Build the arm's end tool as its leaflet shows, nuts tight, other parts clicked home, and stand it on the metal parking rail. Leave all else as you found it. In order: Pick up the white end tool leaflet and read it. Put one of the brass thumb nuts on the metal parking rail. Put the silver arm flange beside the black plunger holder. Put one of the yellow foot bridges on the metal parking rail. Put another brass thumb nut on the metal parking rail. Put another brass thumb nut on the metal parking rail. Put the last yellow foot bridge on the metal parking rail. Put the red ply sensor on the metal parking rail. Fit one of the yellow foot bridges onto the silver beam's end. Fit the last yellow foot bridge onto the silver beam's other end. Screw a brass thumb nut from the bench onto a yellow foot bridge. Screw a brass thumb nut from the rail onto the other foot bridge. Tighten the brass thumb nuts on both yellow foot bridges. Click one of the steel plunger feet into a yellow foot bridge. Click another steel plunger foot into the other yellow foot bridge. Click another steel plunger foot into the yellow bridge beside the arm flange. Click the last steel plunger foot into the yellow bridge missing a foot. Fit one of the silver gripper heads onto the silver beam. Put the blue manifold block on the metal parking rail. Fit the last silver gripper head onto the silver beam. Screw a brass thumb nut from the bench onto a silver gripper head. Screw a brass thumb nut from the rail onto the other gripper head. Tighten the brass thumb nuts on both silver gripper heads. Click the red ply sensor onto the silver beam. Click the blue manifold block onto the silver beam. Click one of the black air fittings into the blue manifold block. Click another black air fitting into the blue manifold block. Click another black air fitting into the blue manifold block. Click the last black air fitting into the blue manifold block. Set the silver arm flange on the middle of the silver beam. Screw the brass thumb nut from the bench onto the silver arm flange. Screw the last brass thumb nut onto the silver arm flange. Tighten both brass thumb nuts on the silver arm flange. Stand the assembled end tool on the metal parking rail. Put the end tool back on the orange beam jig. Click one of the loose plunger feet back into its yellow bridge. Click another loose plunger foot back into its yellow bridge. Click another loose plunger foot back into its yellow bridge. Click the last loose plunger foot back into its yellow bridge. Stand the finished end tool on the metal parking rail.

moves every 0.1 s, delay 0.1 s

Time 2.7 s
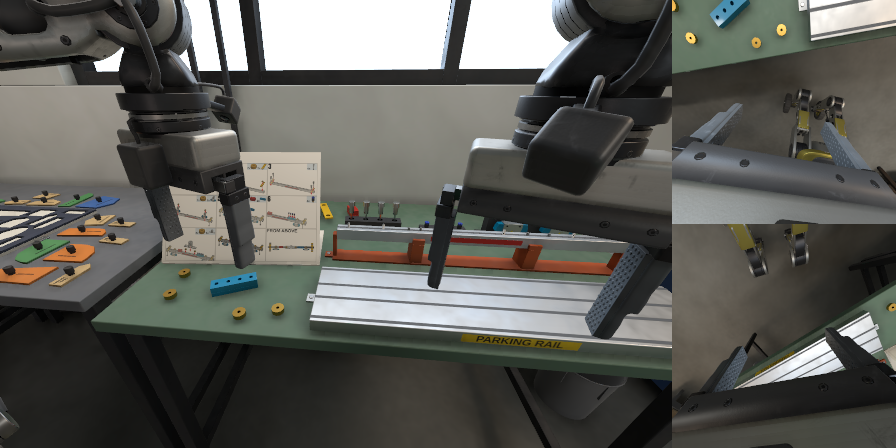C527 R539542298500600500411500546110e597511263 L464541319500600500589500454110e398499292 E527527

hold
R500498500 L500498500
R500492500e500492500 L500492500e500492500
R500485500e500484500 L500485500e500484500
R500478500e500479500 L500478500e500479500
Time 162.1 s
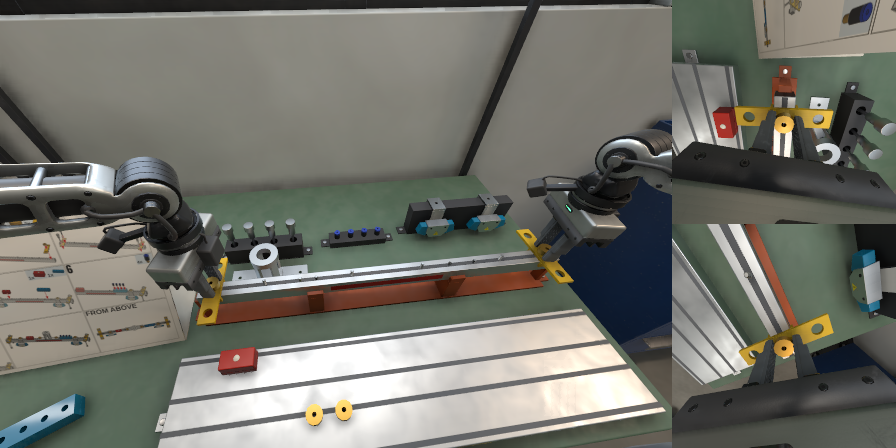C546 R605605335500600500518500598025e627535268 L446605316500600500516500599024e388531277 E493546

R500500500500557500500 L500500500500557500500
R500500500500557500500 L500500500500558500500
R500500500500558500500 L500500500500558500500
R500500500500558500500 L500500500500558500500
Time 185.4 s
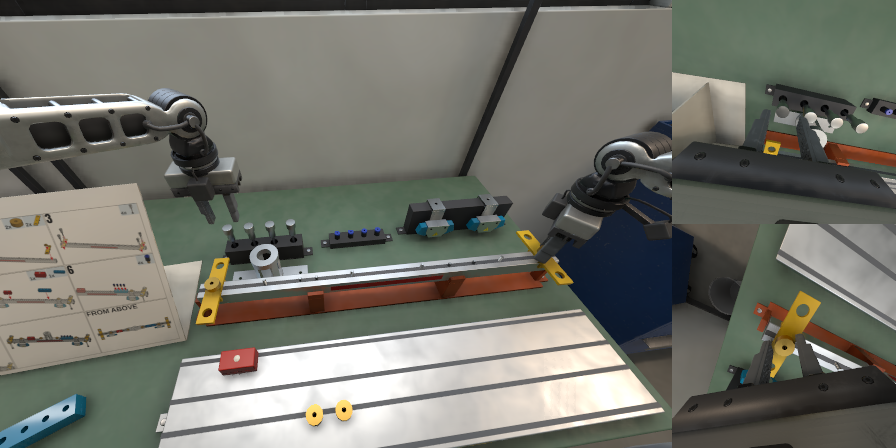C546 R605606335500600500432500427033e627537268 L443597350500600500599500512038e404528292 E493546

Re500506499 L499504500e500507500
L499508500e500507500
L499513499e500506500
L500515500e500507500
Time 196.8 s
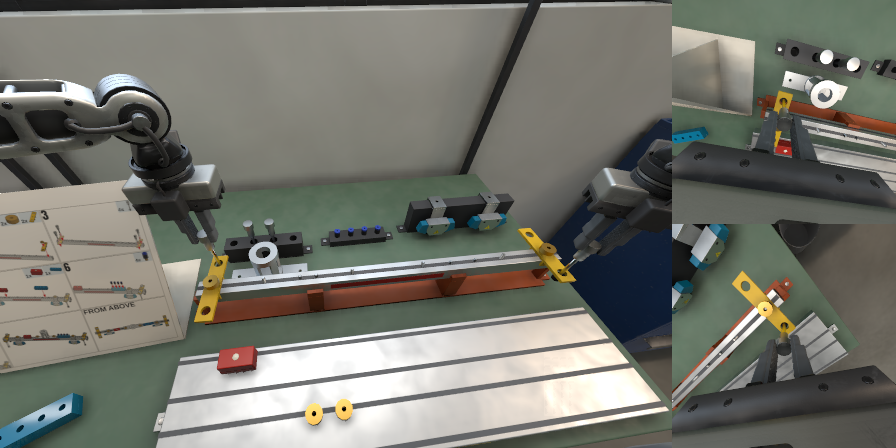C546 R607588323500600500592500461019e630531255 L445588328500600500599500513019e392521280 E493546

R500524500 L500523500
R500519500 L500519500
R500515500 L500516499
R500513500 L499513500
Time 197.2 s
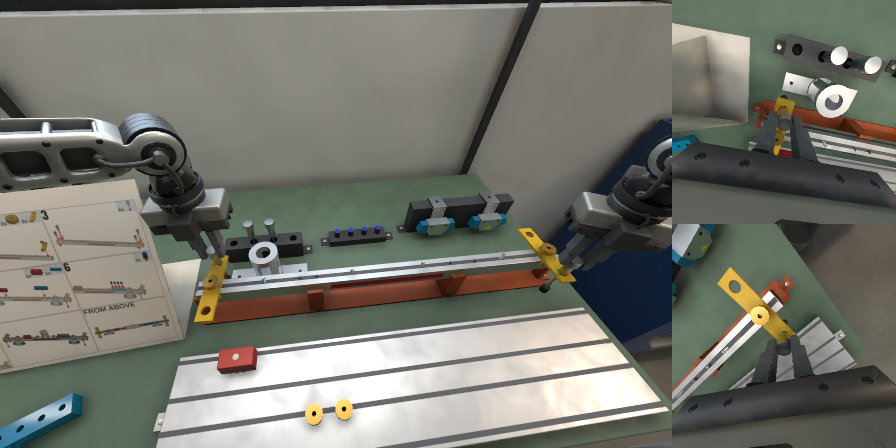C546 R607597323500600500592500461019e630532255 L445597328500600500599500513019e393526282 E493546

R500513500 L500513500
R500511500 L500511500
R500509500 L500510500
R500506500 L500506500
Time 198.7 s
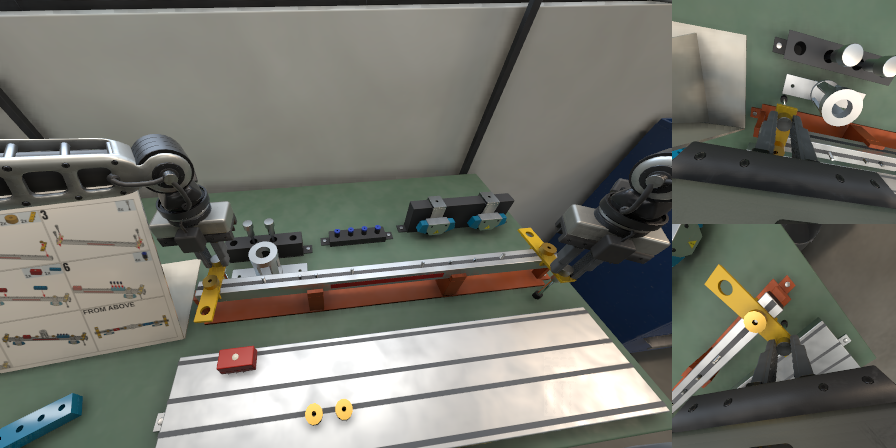C546 R607604323500600501592500461019e630533256 L445604328500600500599500513019e393529282 E493546

L500499500
hold
hold
R499498500500500500514
hold
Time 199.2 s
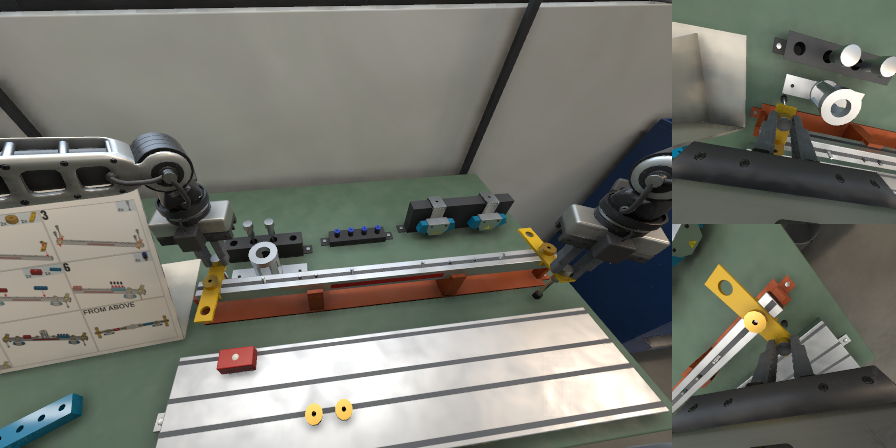C546 R607604323500600501592500461019e630533256 L445603328500600500599500513019e393528282 E493546

hold
hold
L500499500
L500497500
L500494500
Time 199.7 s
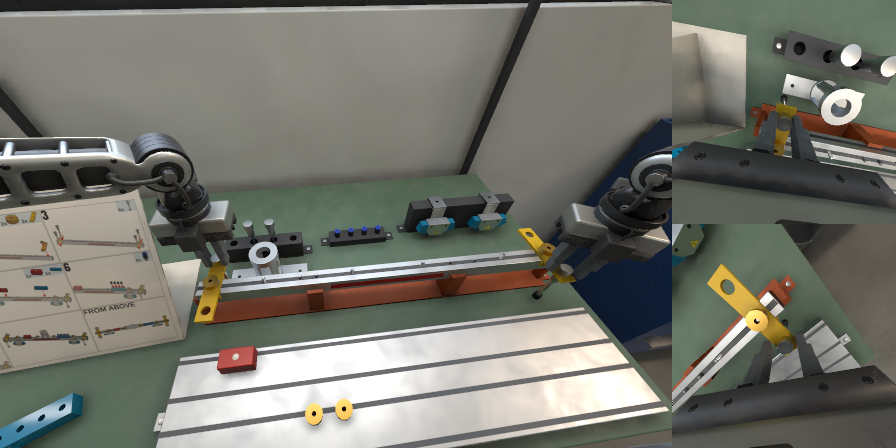C546 R607603323500600501592500461033e630533256 L445603328500600500599500513019e393528282 E493546

L500493500
L500495500
L500499500
L500503500
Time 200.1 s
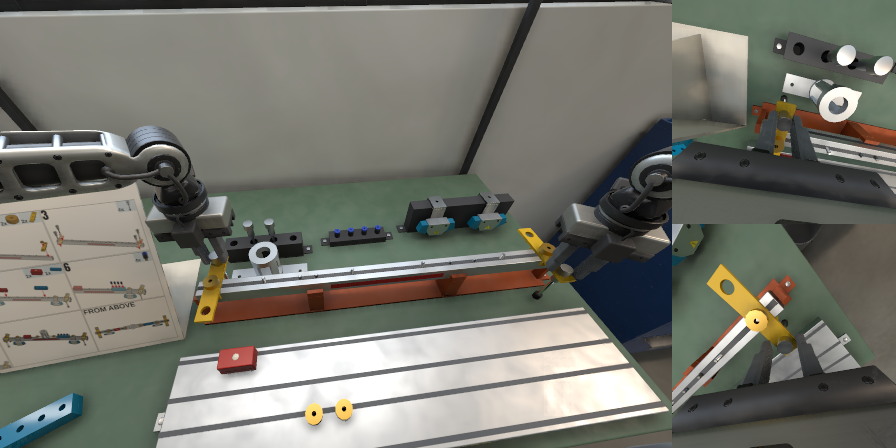C546 R607603323500600501592500461033e630533256 L445601328500600500599500513019e393528282 E493546

L500507500
L500509500
L500509500
L500507500
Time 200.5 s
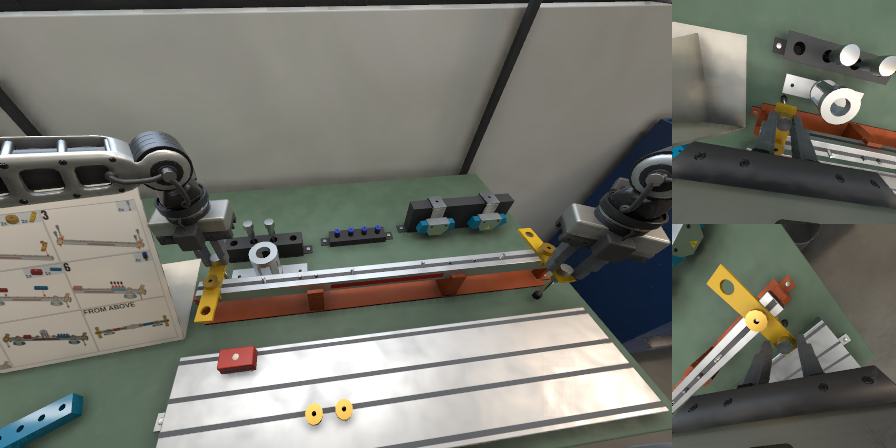C546 R607603323500600501592500461033e630533256 L445603328500600500599500513019e393529282 E493546

L500505500
R500501500 L500506500
hold
hold
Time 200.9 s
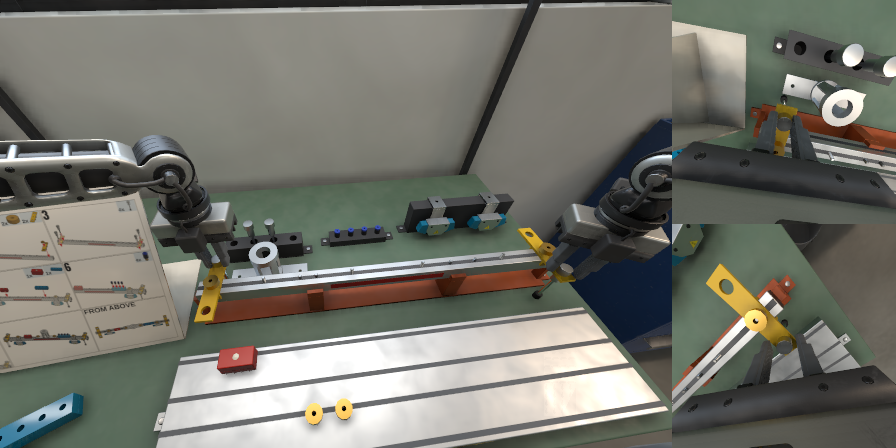C546 R607603323500600501592500461033e630533257 L445604328500600500599500513019e393529283 E493546

L500503500
L500502500
L500500500
L500499500
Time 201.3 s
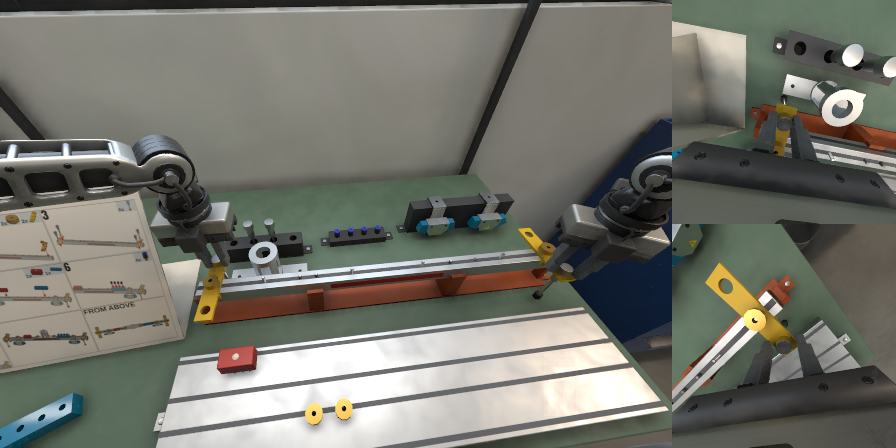C546 R607604323500600501592500461033e630533256 L445604328500600500599500513019e393529283 E493546

L500499500e500496500
L500499500
hold
hold
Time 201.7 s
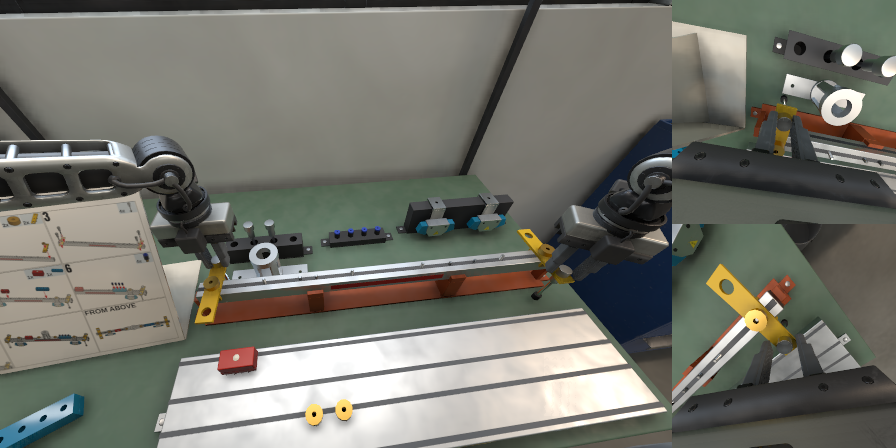C546 R607604323500600501592500461033e630533256 L445604328500600500599500513019e393529282 E493546

hold
L500497500
L500495500
L500492500
L500491500
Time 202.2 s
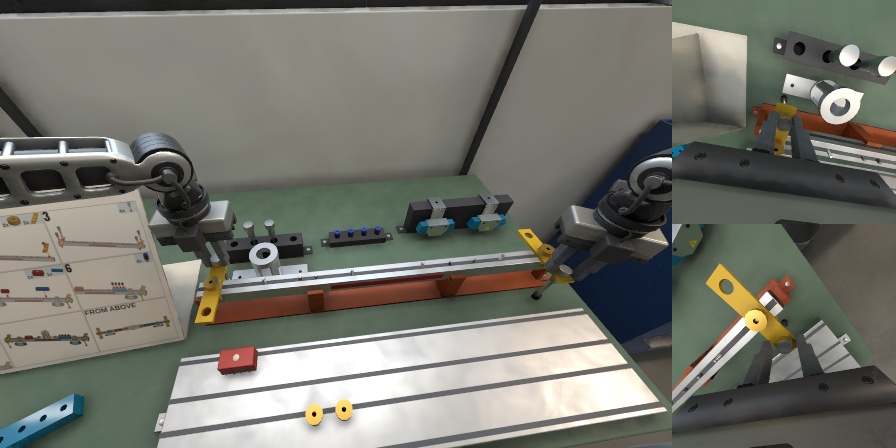C546 R607604323500600501592500461033e630533256 L445603328500600500599500513019e393528282 E493546

L500492500
hold
L500501500
L500505500
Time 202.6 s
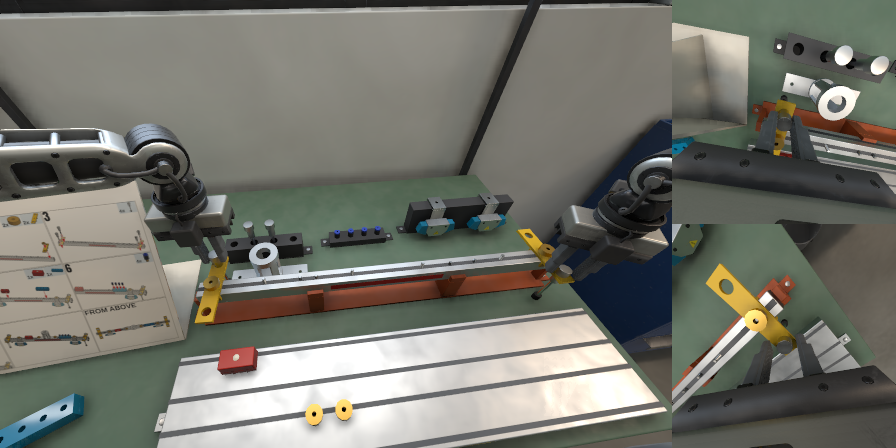C546 R607604323500600501592500461033e630533257 L445600328500600500599500513019e392527282 E493546

L500509500
L500510500
L500510500
L500508500
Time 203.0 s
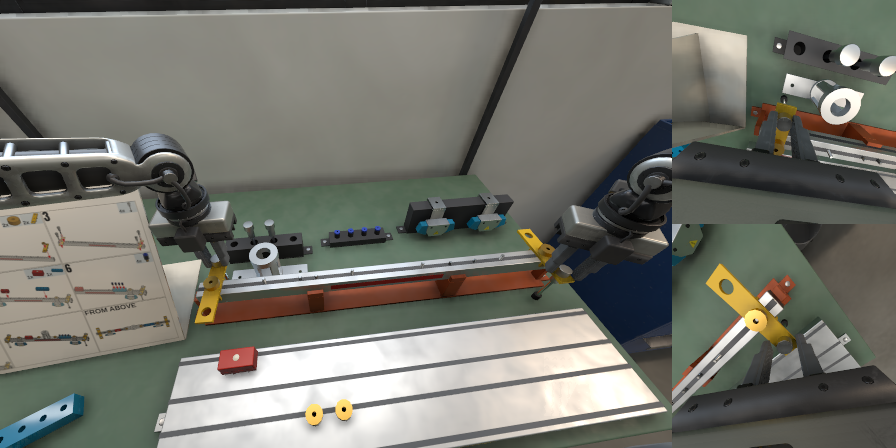C546 R607604323500600501592500461033e630533256 L445604328500600500599500513019e393529282 E493546

L500506500
L500507500
hold
hold
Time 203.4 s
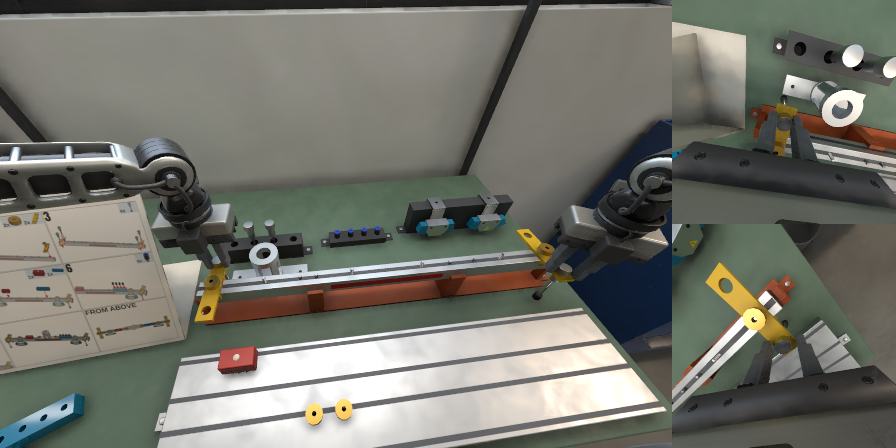C546 R607604323500600501592500461033e630533257 L445605328500600500599500513019e393529283 E493546

L500504500
L500503500
L500501500
L500499500
L500498500
hold
L500499500
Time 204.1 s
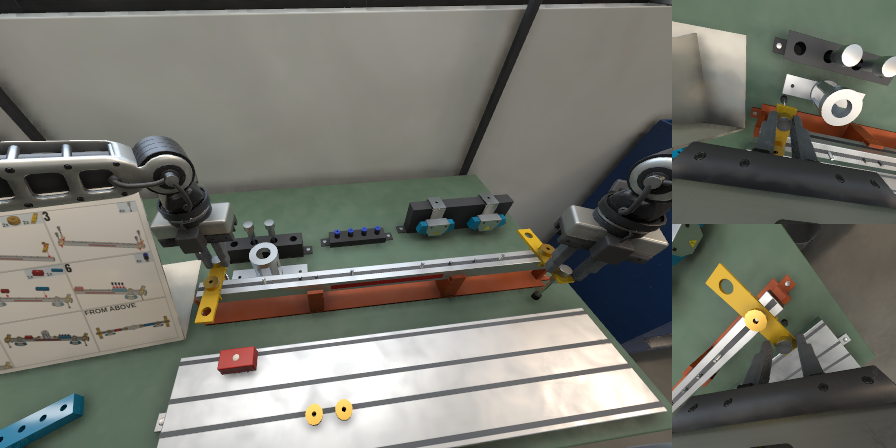C546 R607604323500600501592500461033e630533257 L445604328500600500599500513019e393529282 E493546

hold
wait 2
Re500507498 L500497500e499503499
L500493500
L500487500
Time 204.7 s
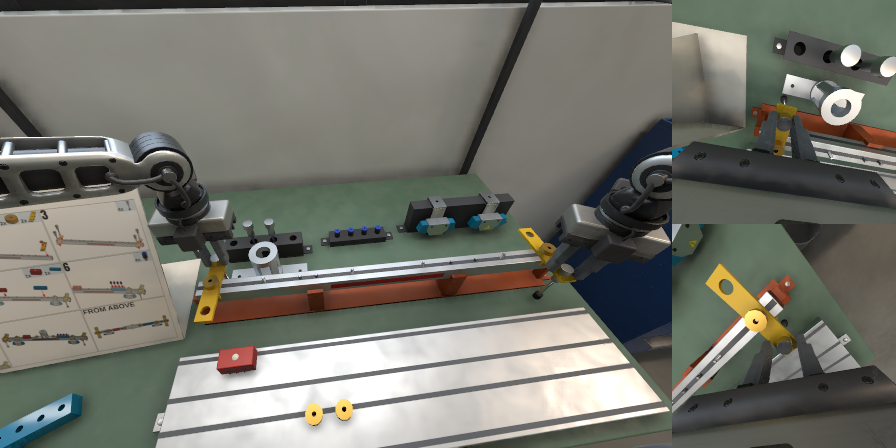C546 R607603323500600500592500461033e630532256 L445602328500600500599500513019e393528282 E493546

L500482500
L500480500499500500500
L501479500
L500478500
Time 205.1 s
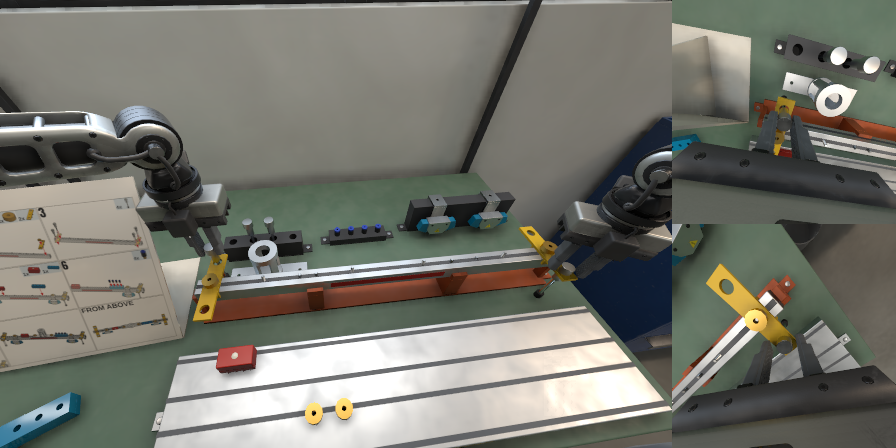C546 R607602323500600501592500461033e630533256 L445595328501600500599499513019e392525281 E493546

L500477500
L500477500
L500478500
L500480500
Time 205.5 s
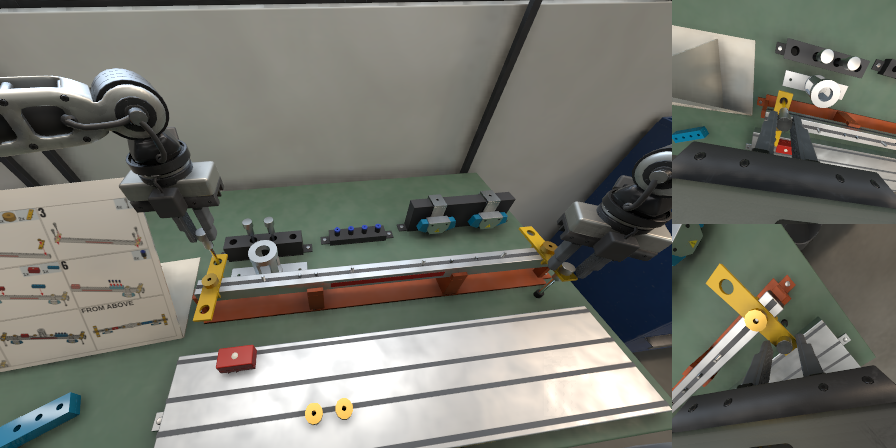C546 R607602323500600501592500461033e630533256 L445584328501600499599500513019e392522280 E493546

L500483500
L500488500
L500493500
L501497500
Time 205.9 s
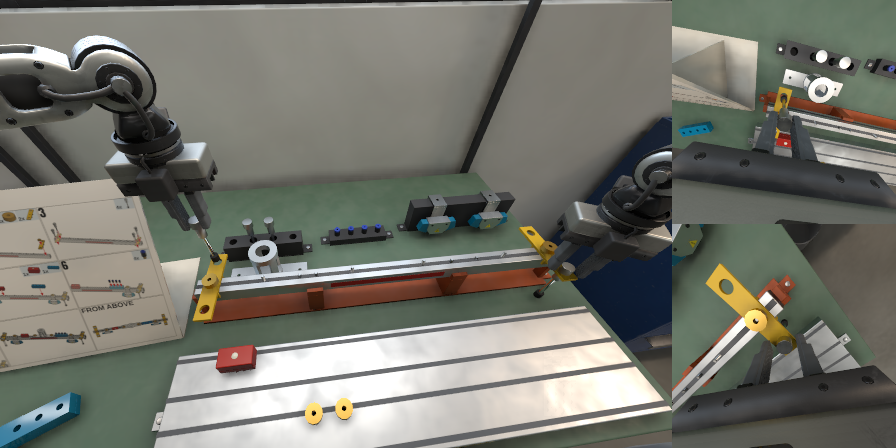C546 R607602323500600501592500461033e630533256 L445578328501600499599500513019e392519280 E493546

L501499499
L500499499501500501500
hold
L500500500500500500500
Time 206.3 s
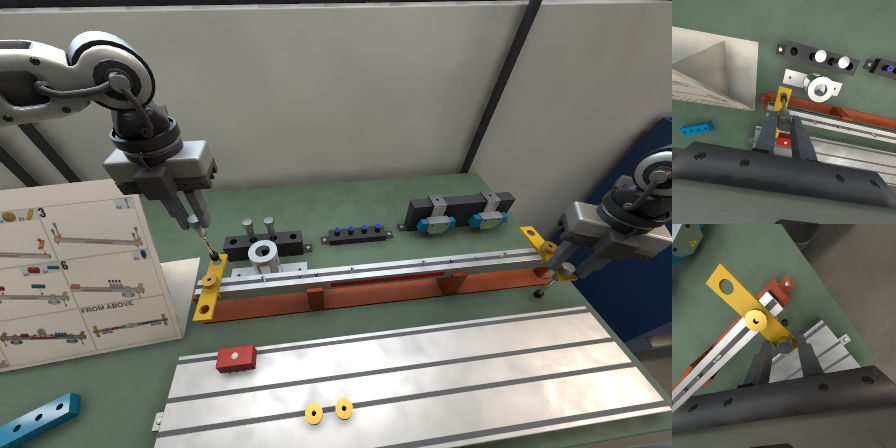C546 R607602323500600501592500461033e630533256 L445577327500600500599500513019e392518279 E493546

hold
hold
L500502500
L500504500
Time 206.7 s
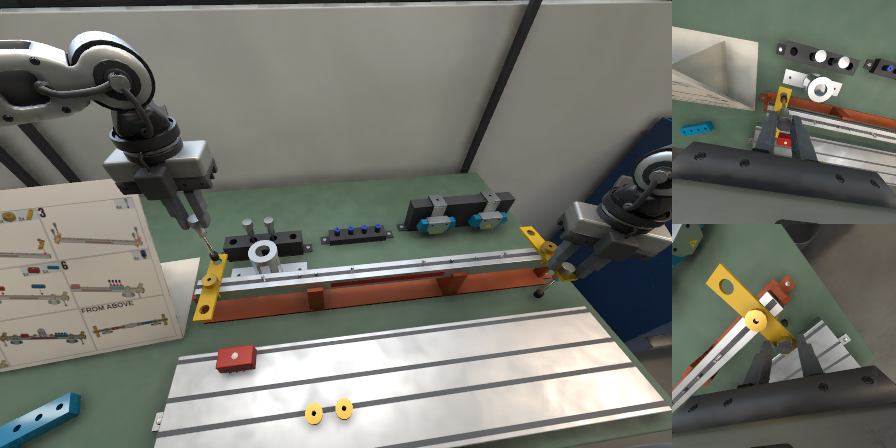C546 R607602323500600501592500461033e630533256 L445577328500600500599500513019e392518279 E493546

L499506500
L499507501
L500508500
L500507500e500499500
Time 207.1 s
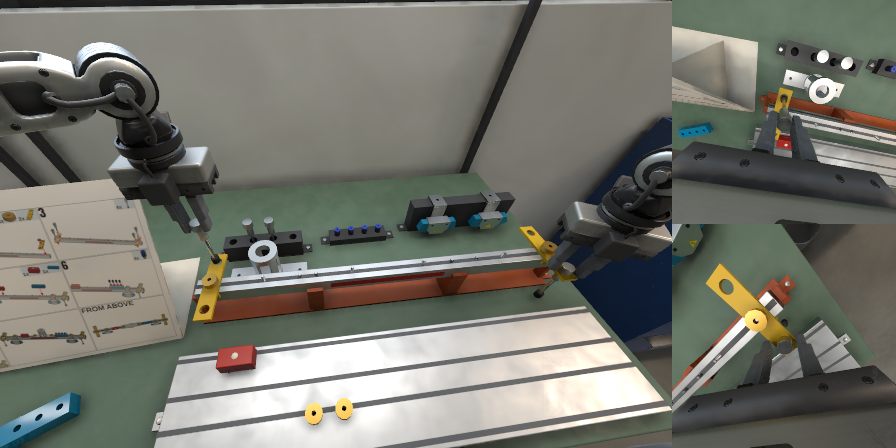C546 R607602323500600501592500461033e630533256 L445580328500600500599500513019e392519280 E493546

L500505500
L500503500
hold
hold
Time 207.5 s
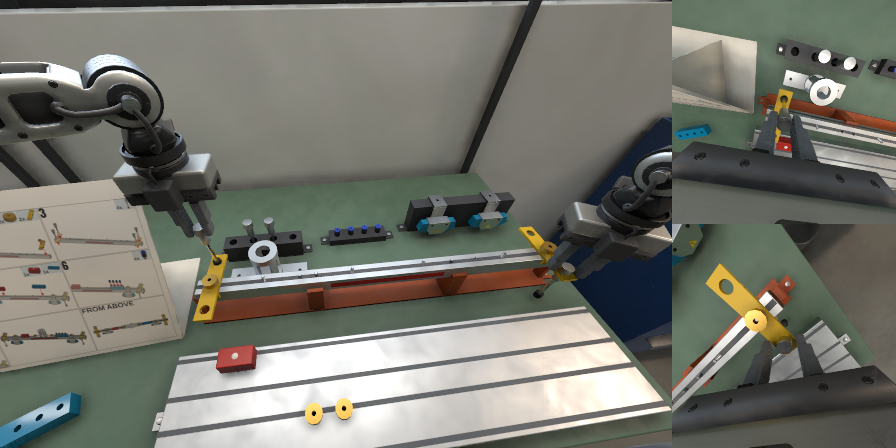C546 R607602323500600501592500461033e630533256 L445582328500600500599500513019e392520280 E493546

hold
L500504500
L500511500
L500520500
L500526500
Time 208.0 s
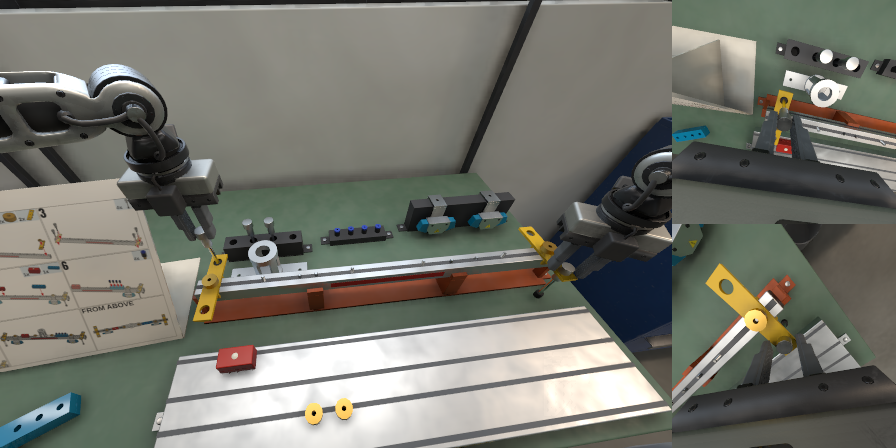C546 R607602323500600501592500461033e630533256 L445585328500600500599500513019e392521280 E493546

L500526500
L500523500
L500519500
L500515500
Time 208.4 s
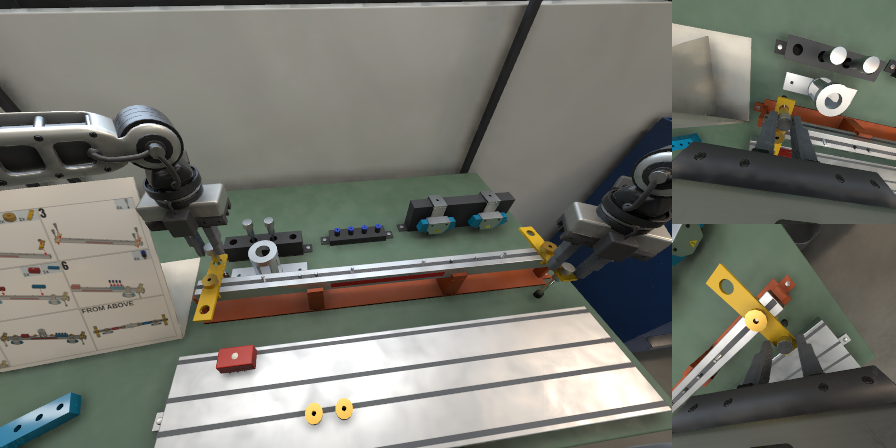C546 R607602323500600501592500461033e630533256 L445596328500600500599500513019e392526281 E493546

L500514500
L500513500
L500512500
L500509500
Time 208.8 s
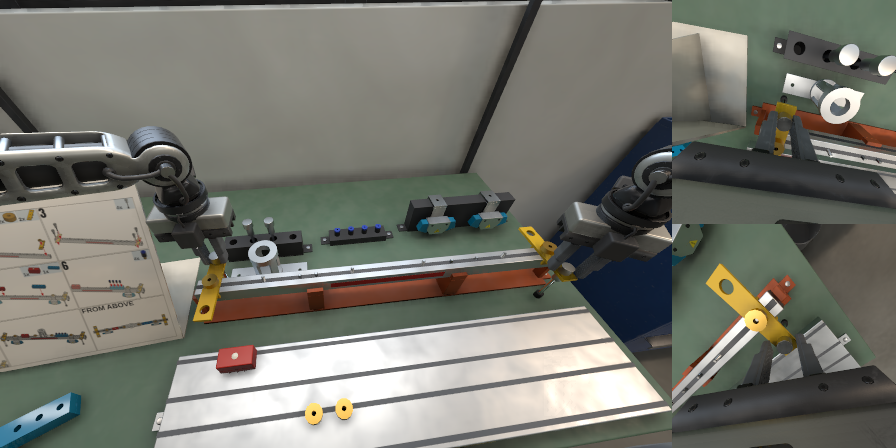C546 R607602323500600501592500461033e630533256 L445602328500600500599500513019e393528282 E493546

L500506500
L500505499
hold
hold
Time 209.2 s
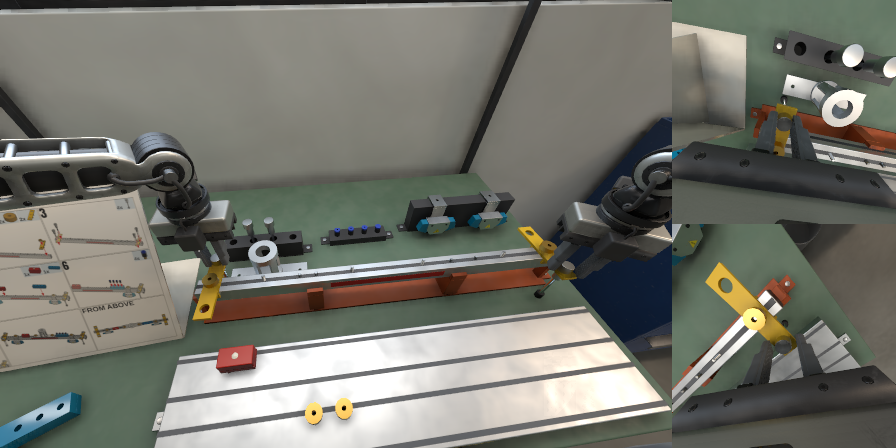C546 R607602323500600501592500461033e630533256 L445603328500600500599500513019e393530282 E493546

L500503499
L500502499
L500500499
L500499499
L500499500
hold
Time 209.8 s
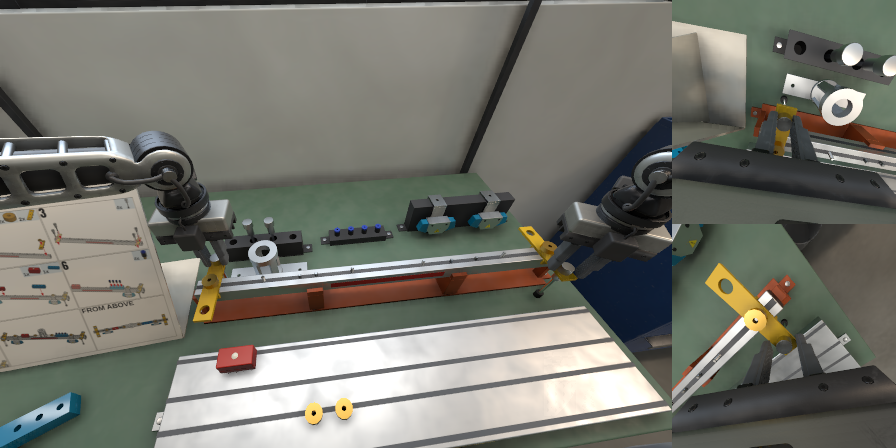C546 R607602323500600501592500461033e630533256 L445603328500600500599500513019e393529282 E493546

hold
L500499500
L500499500501500501500
L500497500
L500495500500500501500
L500493500
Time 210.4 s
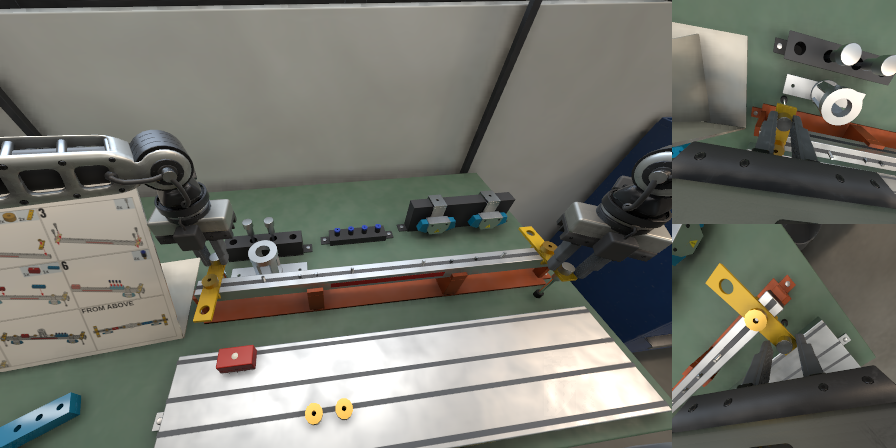C546 R607602323500600501592500461033e630533256 L445602328499600501599501513019e393529282 E493546

L500493500500500499500
hold
L500500500500500499500
L501505500
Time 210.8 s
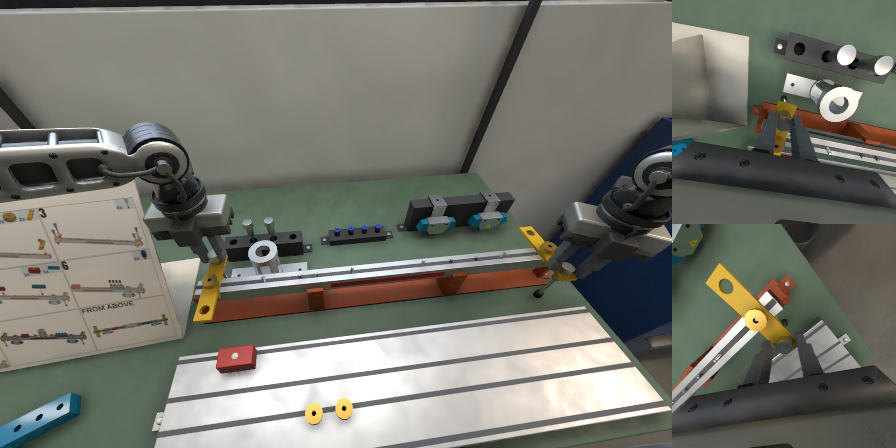C546 R607602323500600501592500461033e630533256 L445600328500600501599500513019e392528282 E493546

L500508500
L500509500e502500502
L500508500
L500505500
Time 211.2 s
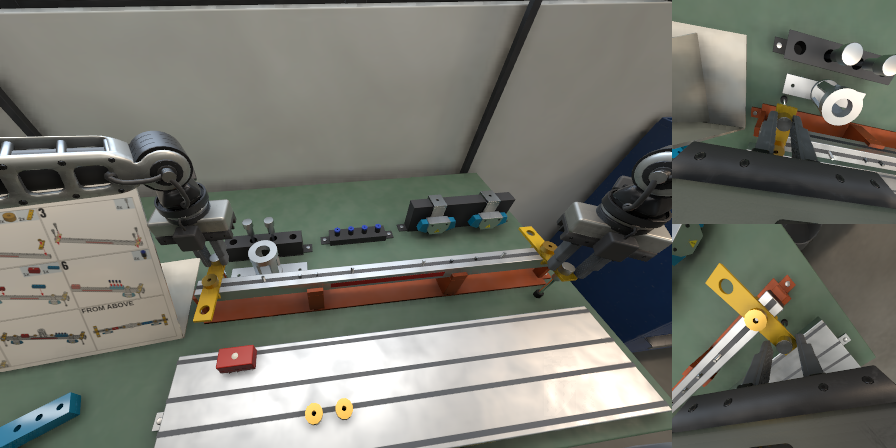C546 R607602323500600501592500461033e630533256 L445603328500600500599500513019e393529282 E493546

L500505500
L500505500
hold
hold
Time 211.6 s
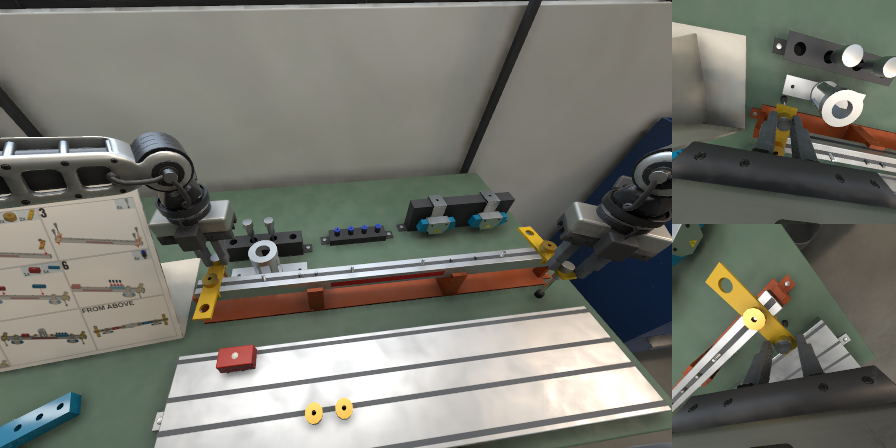C546 R607602323500600501592500461033e630533256 L445603328500600500599500513019e393529283 E493546

L500503499
L500502499
L500500499
L500499499
L500499500
hold
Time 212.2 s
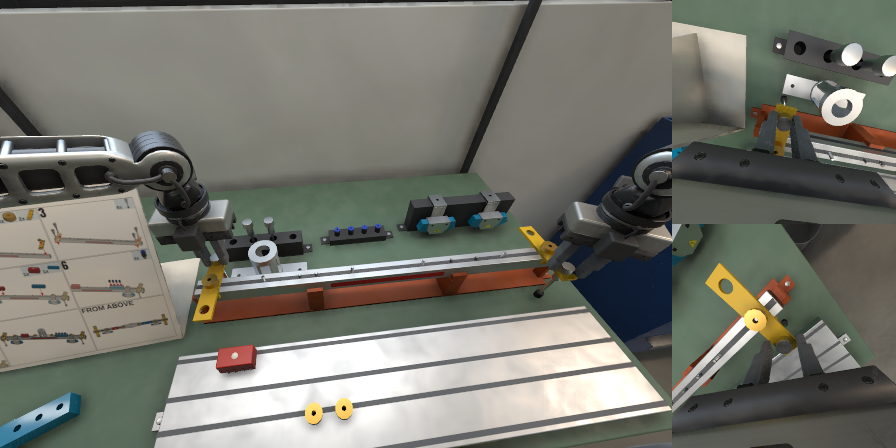C546 R607602323500600501592500461033e630533256 L445603328500600500599500513019e393528282 E493546

hold
L500500500500500501500
L500499500
L500497500500500501500
L500494500
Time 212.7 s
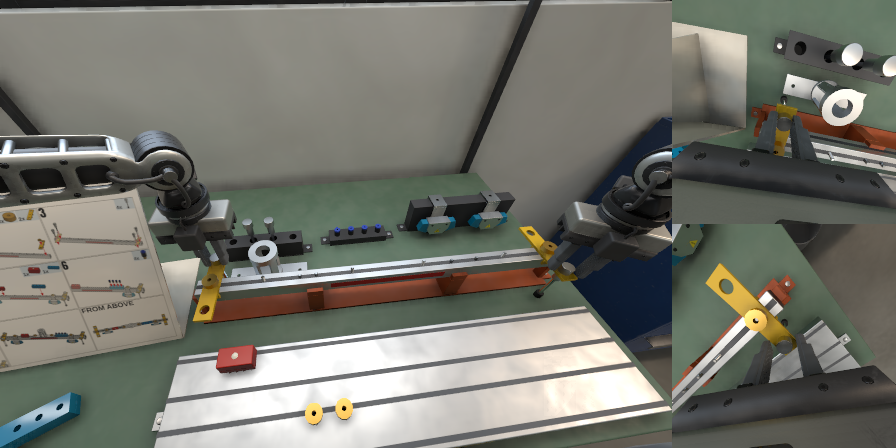C546 R607602323500600501592500461033e630533256 L445603328499600500599501513019e393528282 E493546

L500491500
L500491500500500499500
L500493500
L500497500500500499500
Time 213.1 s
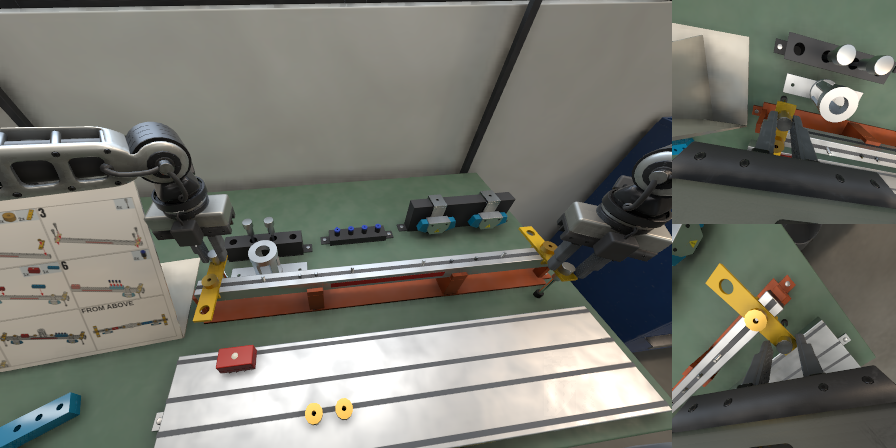C546 R607602323500600501592500461033e630533256 L445599328499600500599501513019e393527282 E493546

L500502500
L500506500
L500509500
L500510500
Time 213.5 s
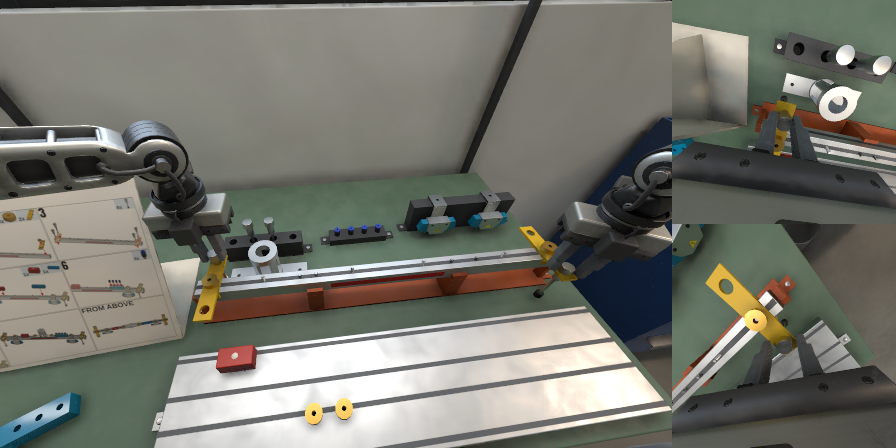C546 R607602323500600501592500461033e630533256 L445600328500600500599500513019e392527282 E493546

L500509500
L500508500
L500506500
L500506499
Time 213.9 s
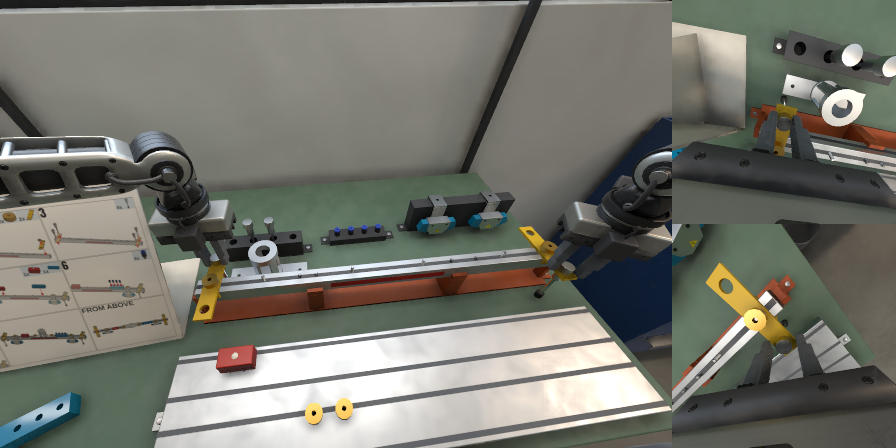C546 R607602323500600501592500461033e630533256 L445603328500600501599500513019e393529282 E493546

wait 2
L500504499
L500503499
L500501499
L500499499
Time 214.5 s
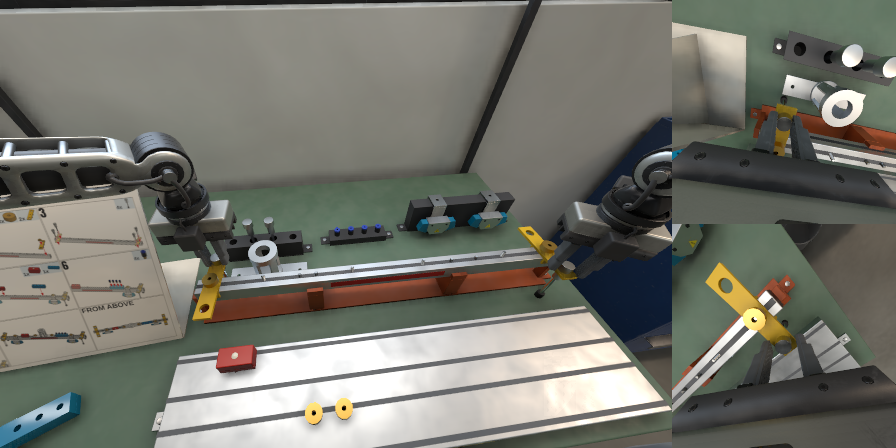C546 R607602323500600501592500461033e630533256 L445603328500600501599500513019e393529282 E493546

L500499499
hold
L500500500
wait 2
L500497500
L500493500
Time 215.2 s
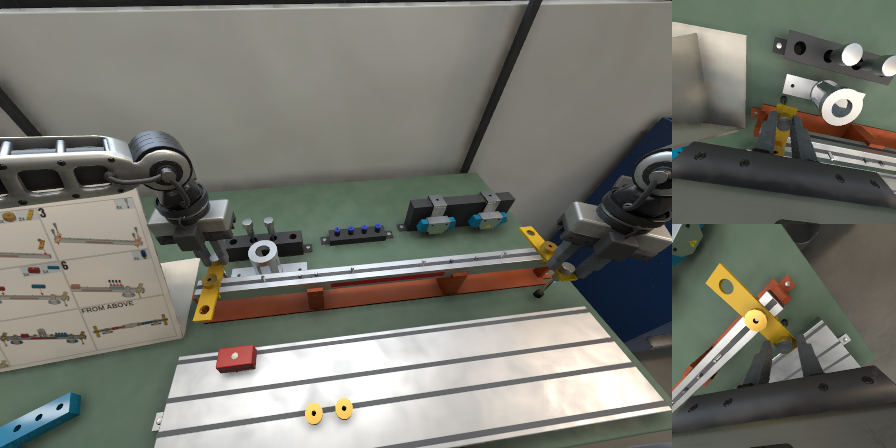C546 R607602323500600501592500461033e630533256 L445603328500600500599500513019e392529282 E493546

L500487500
L500483500
L500479500
L501477500
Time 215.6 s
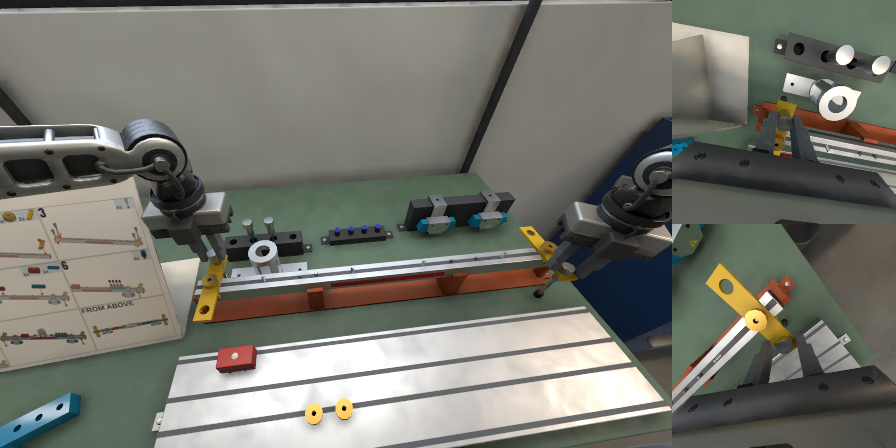C546 R607602323500600501592500461033e630533256 L445598328500600500599500513019e392527281 E493546

L500478500
L500478500
L500477500
L500477500e501487498
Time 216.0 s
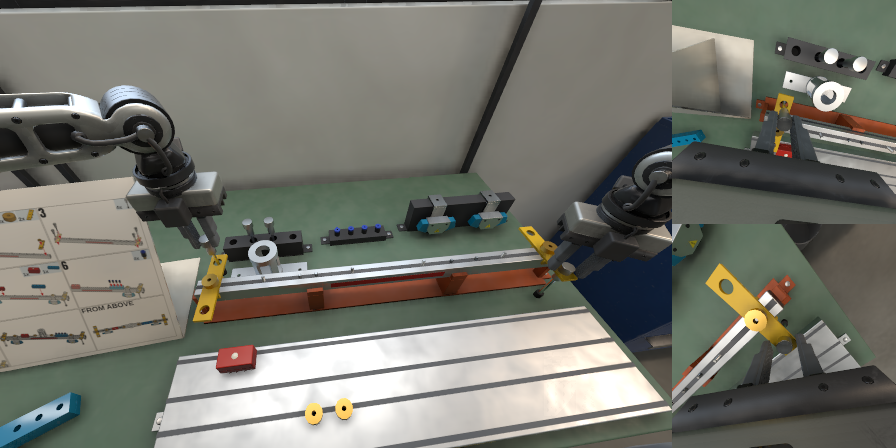C546 R607602323500600501592500461033e630533256 L445588328500600501599500513019e392523280 E493546

L500480500
L500483500
L500488500
L500492500
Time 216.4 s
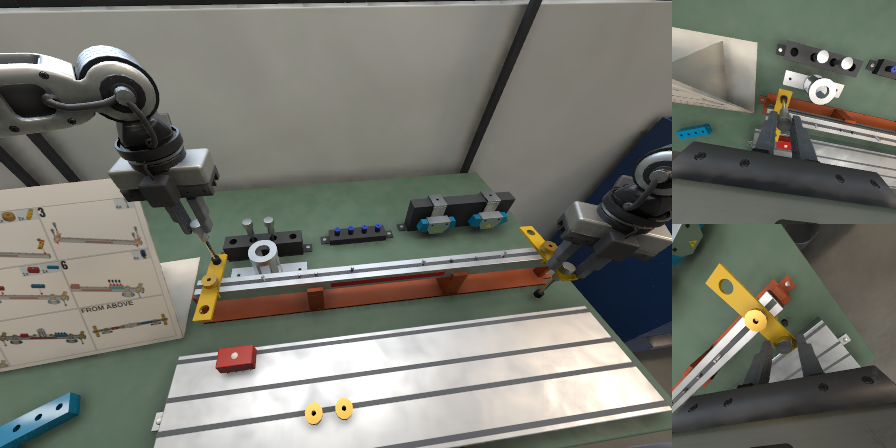C546 R607602323500600501592500461033e630533256 L445579328500600500599500512019e392518279 E493546

L501496500
hold
hold
hold
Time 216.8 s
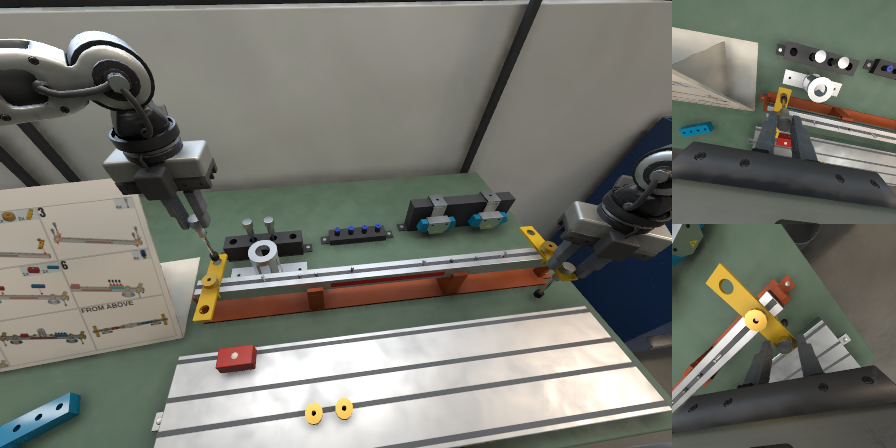C546 R607602323500600501592500461033e630533256 L445577328500600500599500513019e392518279 E493546

L500502500
L500504499
L500506499501500500500
L500507499
L499508500
